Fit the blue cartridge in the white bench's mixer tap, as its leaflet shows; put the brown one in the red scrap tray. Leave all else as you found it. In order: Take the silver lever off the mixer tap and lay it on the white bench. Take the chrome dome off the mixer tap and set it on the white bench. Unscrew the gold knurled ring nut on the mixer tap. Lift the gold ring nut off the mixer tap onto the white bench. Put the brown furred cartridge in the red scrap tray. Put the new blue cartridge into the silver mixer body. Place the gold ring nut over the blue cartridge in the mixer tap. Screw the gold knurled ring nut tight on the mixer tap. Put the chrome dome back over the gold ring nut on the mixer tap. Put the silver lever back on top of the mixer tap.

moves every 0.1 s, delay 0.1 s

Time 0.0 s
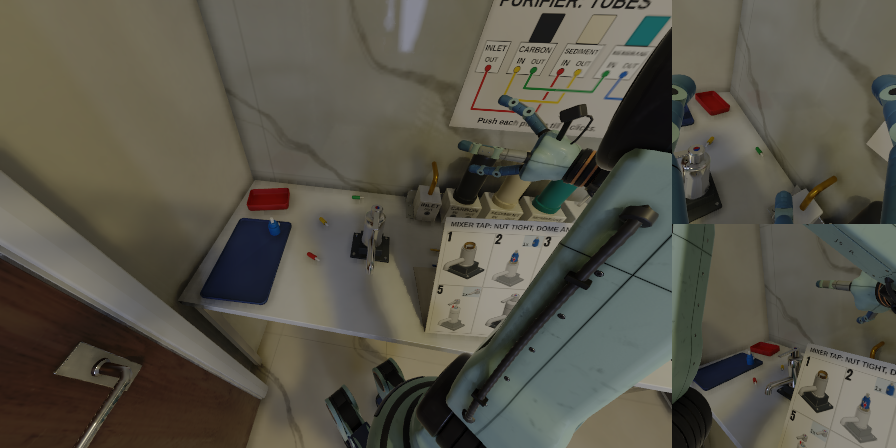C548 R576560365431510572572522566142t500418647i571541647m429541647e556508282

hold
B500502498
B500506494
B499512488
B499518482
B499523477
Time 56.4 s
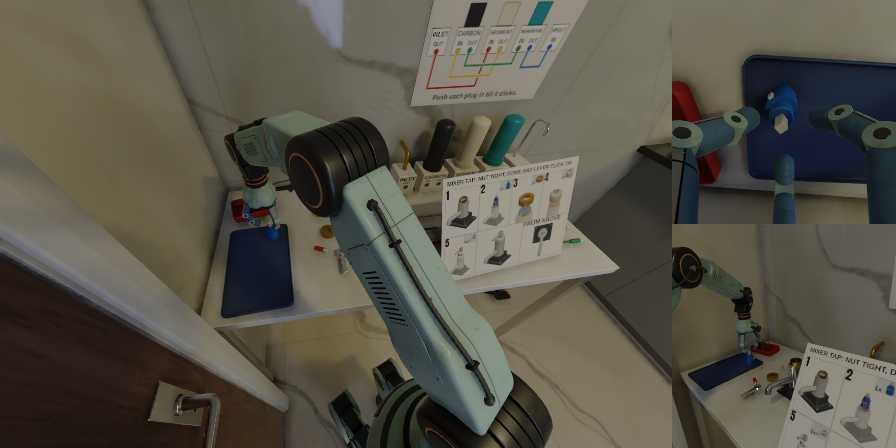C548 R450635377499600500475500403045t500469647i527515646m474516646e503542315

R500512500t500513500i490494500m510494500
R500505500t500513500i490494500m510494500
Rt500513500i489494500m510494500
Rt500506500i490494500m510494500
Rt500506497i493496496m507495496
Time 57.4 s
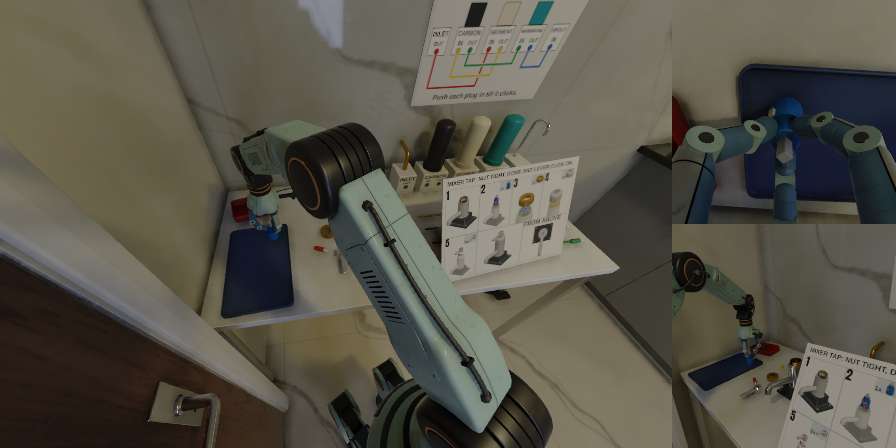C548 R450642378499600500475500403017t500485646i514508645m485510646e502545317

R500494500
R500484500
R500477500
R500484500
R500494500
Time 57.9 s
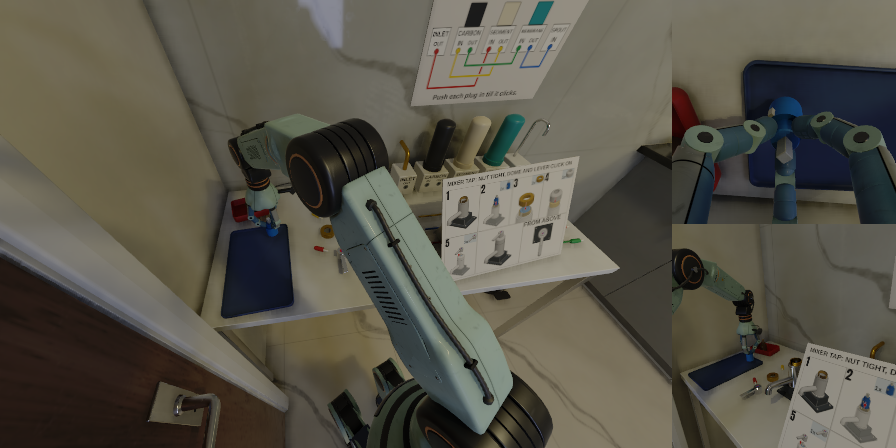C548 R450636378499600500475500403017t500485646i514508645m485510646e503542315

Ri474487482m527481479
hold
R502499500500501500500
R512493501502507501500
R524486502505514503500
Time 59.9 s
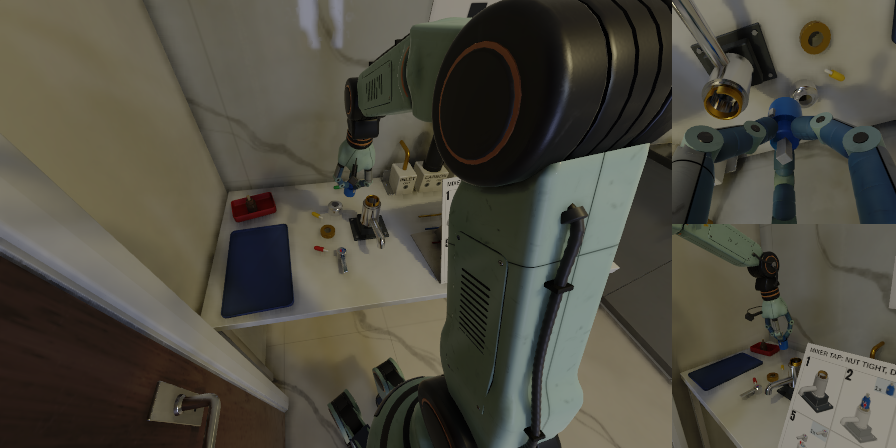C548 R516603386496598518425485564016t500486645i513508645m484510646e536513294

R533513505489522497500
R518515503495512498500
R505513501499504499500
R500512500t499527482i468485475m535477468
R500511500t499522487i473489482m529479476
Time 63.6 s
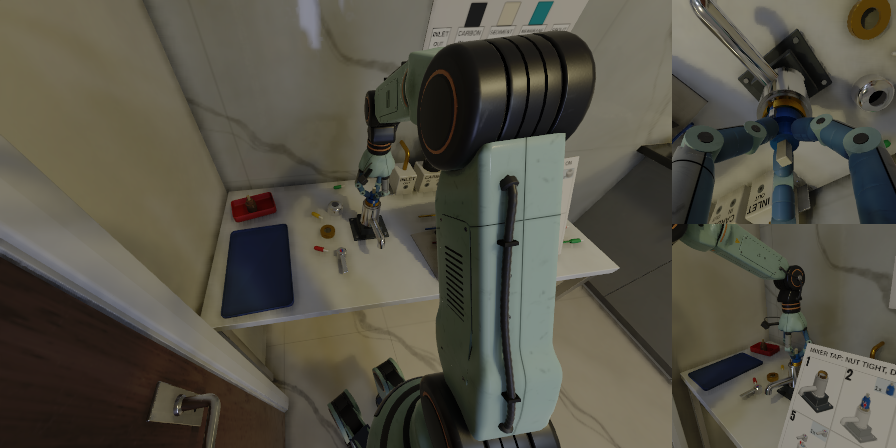C548 R530616388503600502447500585016t500486645i512509644m482510646e537520307

R500500500499496500500t500525483i471483476m534480473
R500500500500496500500t500521487i476485482m529483480
R500500500500496500500
R500500500500496500500
R500500500500496500500
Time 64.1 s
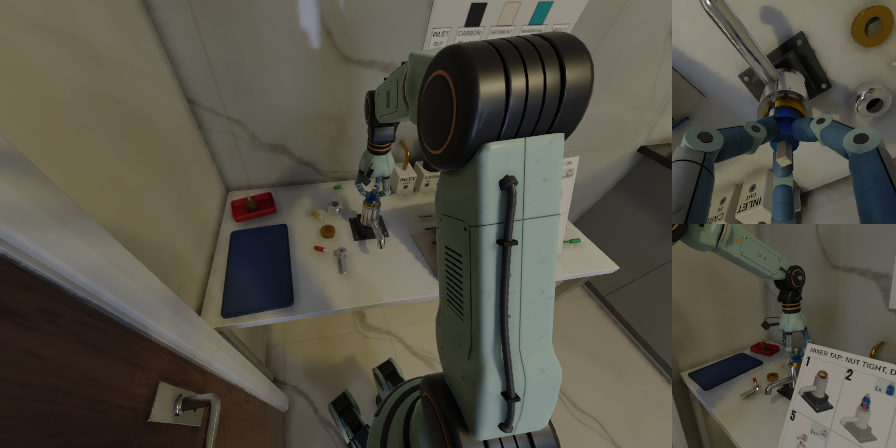C548 R530616388503600501440500580016t500486645i512508644m482509646e537520307

R500501500
R500503500
hold
hold
hold
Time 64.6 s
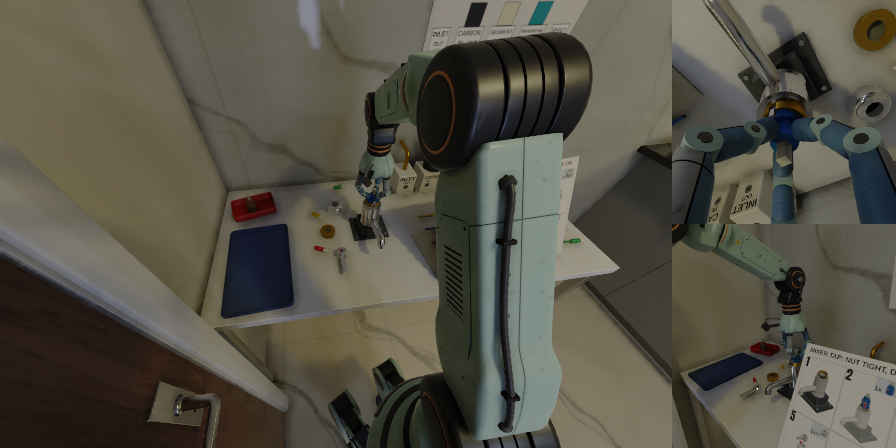C548 R530617388503600501438501579016t500486645i512508644m482509646e537521307

R500500500500503500500
R500500500500505500500
R500504500500504500500
R500507500
R500505501
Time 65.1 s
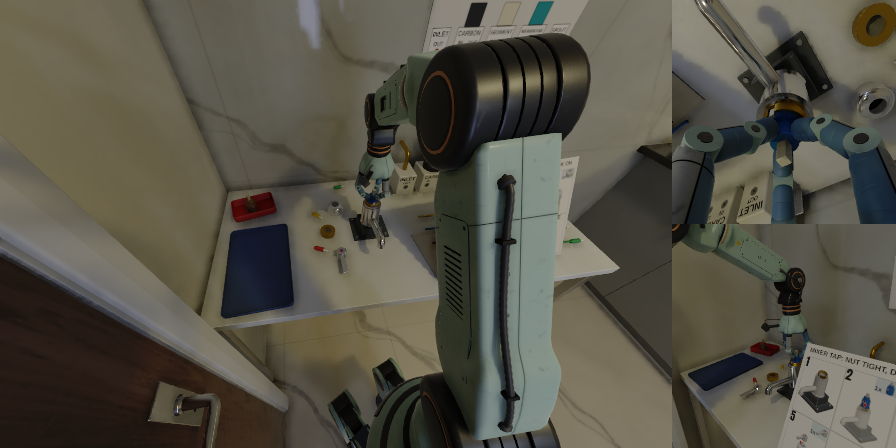C548 R530618388503600501443500582016t500486645i512508644m482509646e537521307

R500503501t500523486i474486481m531482479
Rt500526483i471484477m534480474
Rt500529480i468482473m537479470
Rt500530479i467481471m538478468
hold
Rt500523485i473485480m531482478
R500501501t500508496i490494495m512493495
R500500501t500499500i501500500m499500500
R500500501t500497500i502502500m498502500
Rt500496500i504503500m496503500
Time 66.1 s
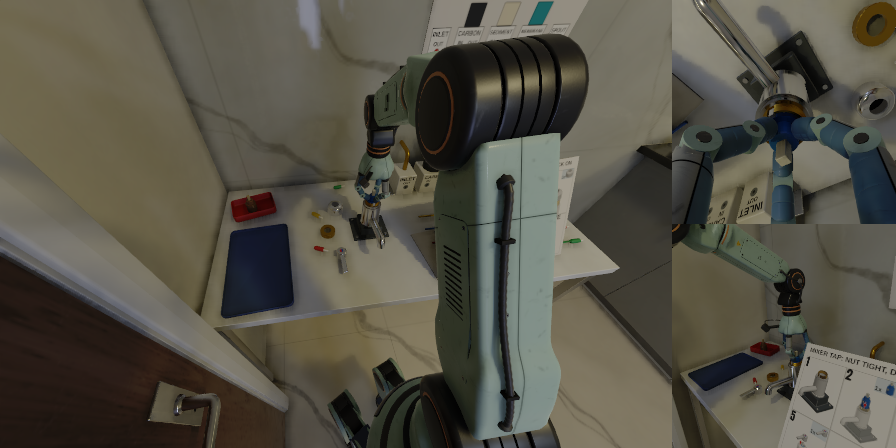C548 R529618388503600502443500582018t500485645i513508645m481510647e537521308

Rt500486501i512507501m490506500
Rt500484501i512506502m492505500
Rt500490501m496503500
hold
R500497500
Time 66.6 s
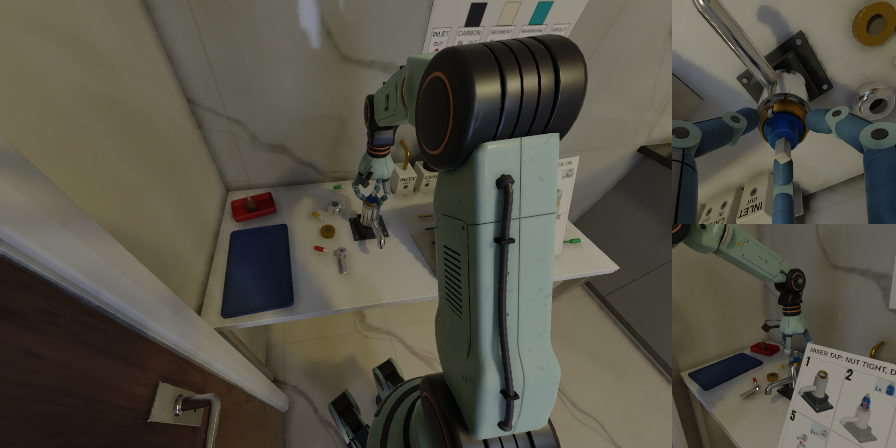C548 R530618388503600501443500582045t500469646i525515646m472515647e537521308

R500485500
R497474499501497500500
R483475496505486501500
R469482494509475501500t500493500i507504500m494504500
R463496493513468501500t500489500i510505500m491506500
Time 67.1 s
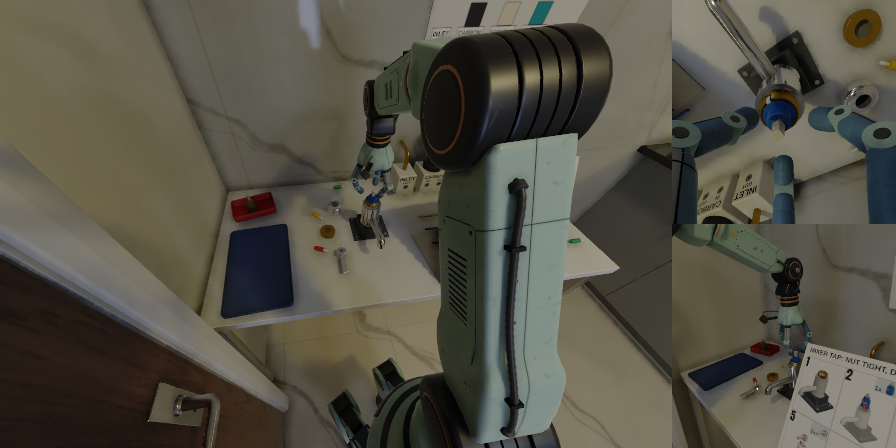C548 R526609387502600505435497576046t500469646i527516647m473515647e536518303

R464508493515465501500
R467516494515464499500
R470521494513464497500i502501500m498501500
R473524495507464494500
R476527497500463491500
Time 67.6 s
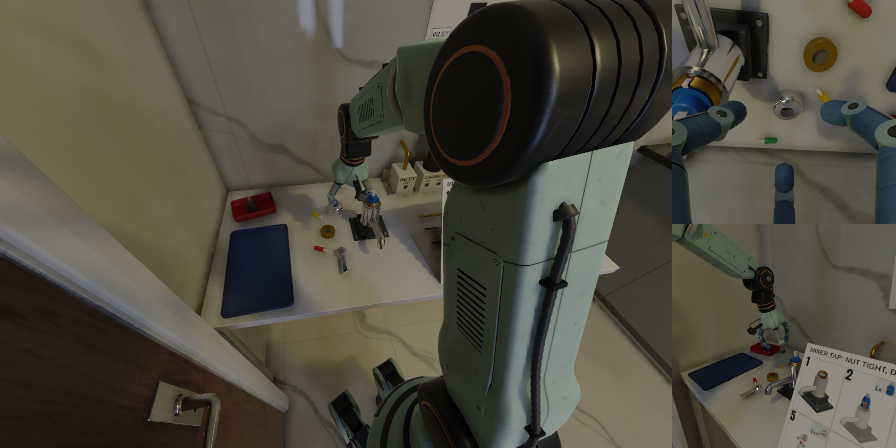C548 R507614384492596528403486518067t500458646i536520647m464521647e534513293

R479530499494464490500
R483533499490465489500
R486537500487465489500
R489539500486467491500
R493535500490475495500
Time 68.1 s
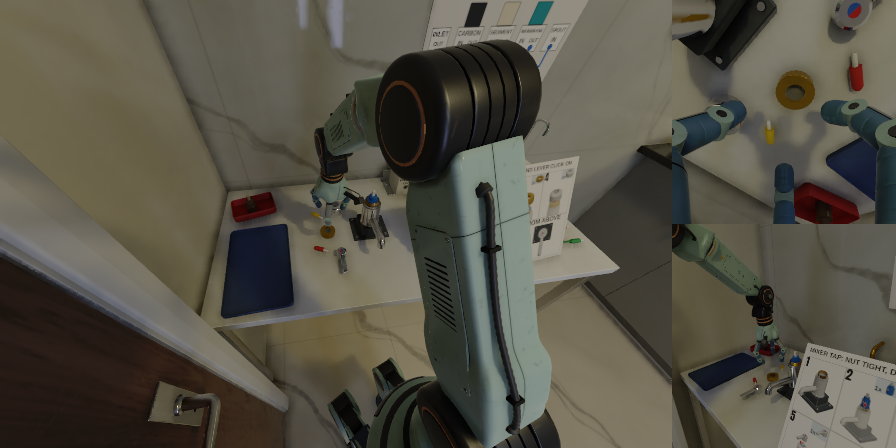C548 R497631383496599511413502451067t500458646i536521647m464521647e526523307

R497527500495484498500
R500514499498492499500
hold
hold
R500501501
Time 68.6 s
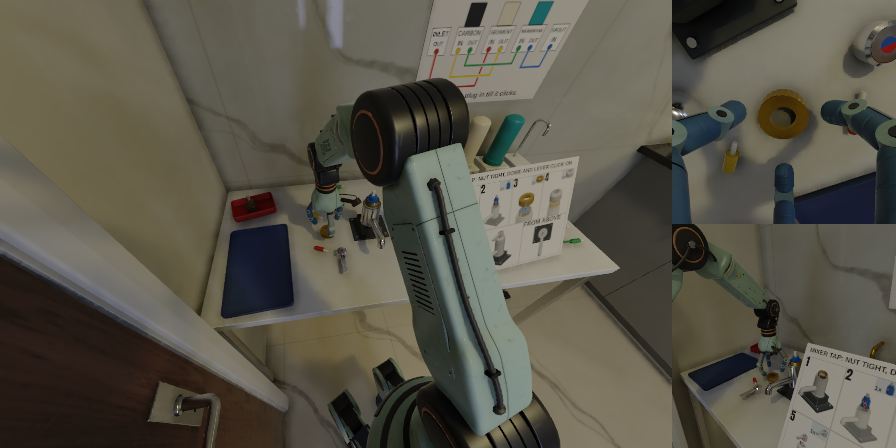C548 R495643382500600499430500429067t500458646i536521647m464521647e522532316

R500508501
R500516500
R500519500
R500517500t500506500i495497500m505497500
R500510500t500512500i489494500m510494500
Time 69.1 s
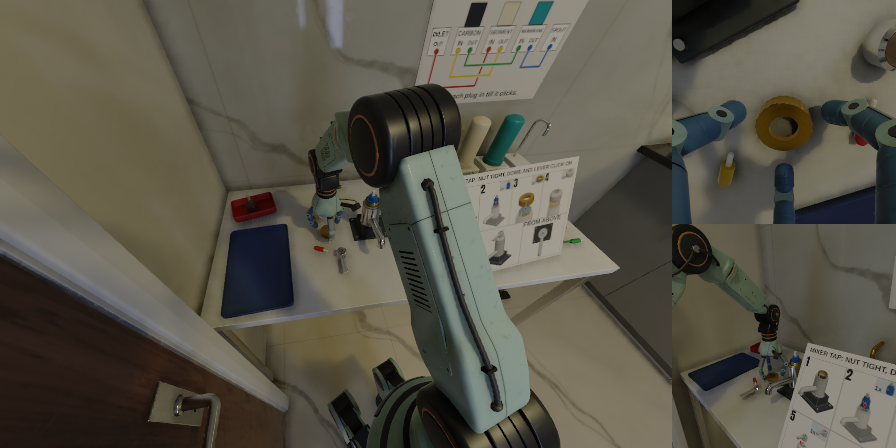C548 R495649382500600499429500429067t500458646i536521647m464521647e521534318

Rt500512500m510494500
Rt500512500i489494500m511494500
R500500500t500503499i495498498m505497498
Rt500515493i480488490m520488490
R500501500t500528486i466480478m534480478
